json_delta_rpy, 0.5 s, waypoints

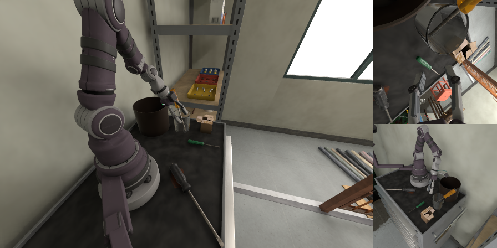R 235 97 1085, 47 -19 -86, 84 41 37, 36. Camera 44 -266 1360, 40 68 -61, 86 -51 0

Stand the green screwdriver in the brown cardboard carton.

{"arm": {"position": {"x": 2.7, "y": -31.1, "z": -61.7}, "rotation": {"roll": -20.7, "pitch": 12.8, "yaw": 14.5}}}
